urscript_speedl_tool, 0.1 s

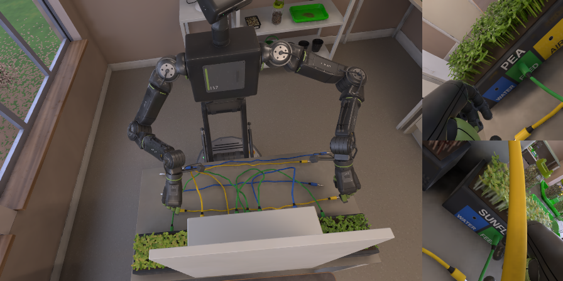R -232 943 315, -18 98 -1, -1 -1 -100, 12, tips 18 28 106, 18 66 108, 6 44 74, -10 40 66, -21 40 59. L 429 955 349, 18 98 1, -8 0 100, 12, tips 17 -28 107, 17 -66 108, 6 -43 74, -10 -41 66, -22 -39 60. Base. Camera 1035, -8 83 55, 100 10 0

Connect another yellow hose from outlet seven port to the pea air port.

speedl(in_tool([0.014, -0.002, 0.081, 0.05, 0.00, 0.11]), a=5) # right
rq_move(223) # right
set_thumb([0.000, 0.000, 0.000]) # right
set_index([0.000, 0.000, 0.000]) # right
set_middle([0.000, 0.000, 0.000]) # right
set_ring([0.000, 0.000, 0.000]) # right
set_little([0.000, 0.000, 0.000]) # right
speedl(in_tool([0.013, -0.002, 0.068, 0.02, -0.01, -0.08]), a=5) # left
rq_move(224) # left
set_thumb([0.000, 0.000, 0.000]) # left
set_index([0.000, 0.000, 0.000]) # left
set_middle([0.000, 0.000, 0.000]) # left
set_ring([0.000, 0.000, 0.000]) # left
set_little([0.000, 0.000, 0.000]) # left
set_base([0.000, 0.000, 0.00])
